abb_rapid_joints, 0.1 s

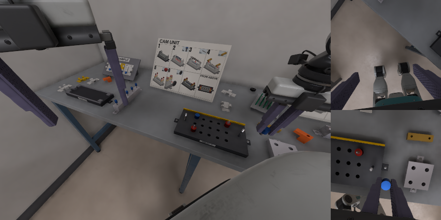R joints 60 125 -44 136 -64 93 -114, 201 -431 110, -1 -1 -100, -74 -67 1, 21. L joints 111 14 -68 90 -67 115 -94, 371 30 249, 0 0 -100, 0 -100 0, 128. Torso joints 280. Base. Head -26 43. Camera 145 -36 404, 66 -32 -68, -44 -90 0
T_ROB_R: MoveAbsJ [60.2,125.2,-44.0,135.6,-64.0,92.6,-114.3], vmax, fine, tool0;
T_ROB_R: g_MoveTo 20.7;
T_ROB_L: MoveAbsJ [111.3,13.7,-68.1,90.1,-67.1,115.2,-94.2], vmax, fine, tool0;
T_ROB_L: g_MoveTo 128.0;
Set_torso [279.7];
Set_base [0.0,0.0,0.0];
Set_head [-25.8,42.9];

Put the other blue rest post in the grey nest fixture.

T_ROB_R: MoveAbsJ [54.5,116.8,-35.3,137.1,-63.5,93.5,-103.4], vmax, fine, tool0;
T_ROB_R: g_MoveTo 0.0;
Set_base [-0.2,0.0,0.0];
Set_head [-25.6,42.9];
